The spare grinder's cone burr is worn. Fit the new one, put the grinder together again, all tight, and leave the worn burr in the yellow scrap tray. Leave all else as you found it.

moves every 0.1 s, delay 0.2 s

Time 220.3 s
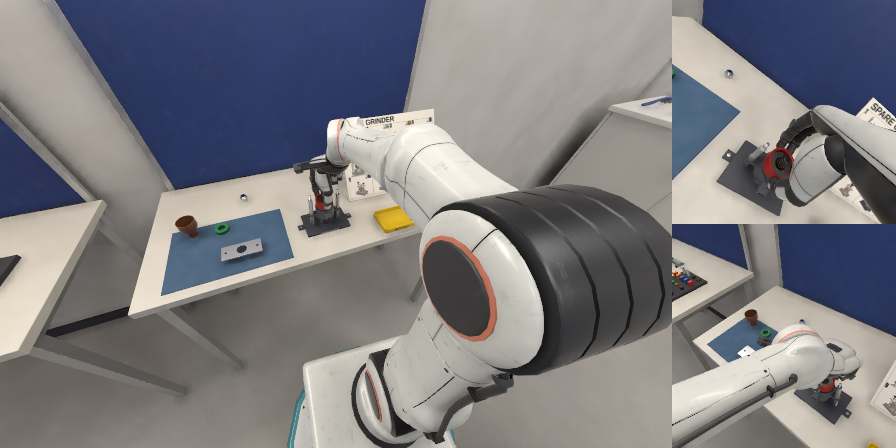C546 R488620396500600501465499594050t522529677i533600678m509601678r486559580l469559573e529532270

hold
R500496500
R500493500
R500492499
R501493498
R501493499
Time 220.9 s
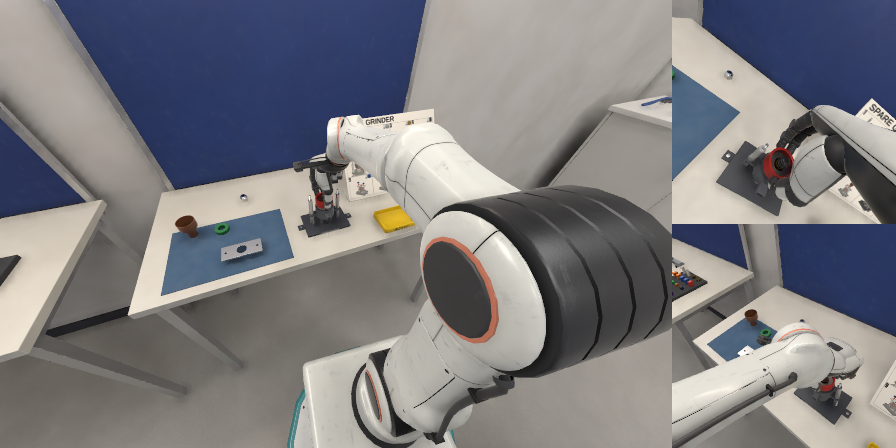C546 R488619396500600501465499594050t521529677i533600678m509601678r485560579l469559572e529532269

R501492500
R500492500
R500493499
hold
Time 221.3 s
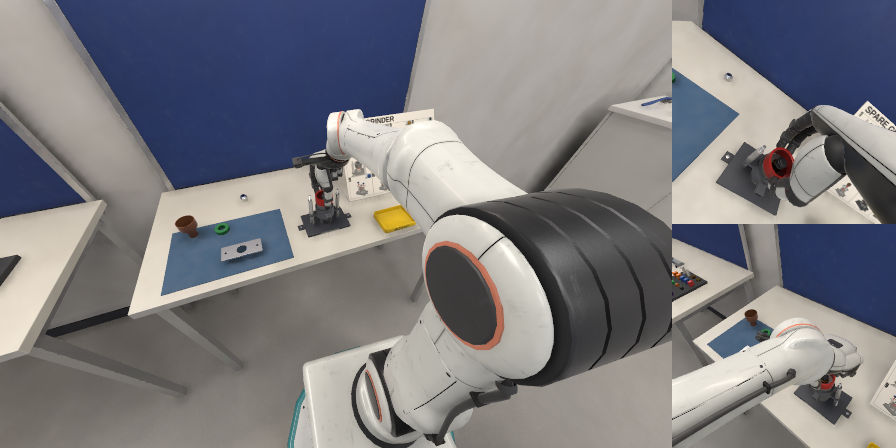C546 R488616396500600501465499594050t521529677i533600678m509601678r485560579l469559572e529532268

hold
hold
R500497500
R500494500
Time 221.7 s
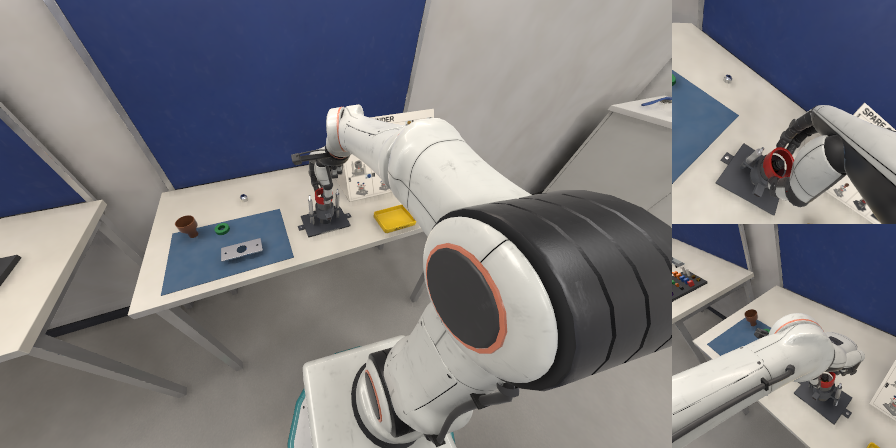C546 R488614396500600501465499594050t521529677i533600678m509601678r485560579l469559572e529532268

R500490500
R501488499
R501486499
R501486500
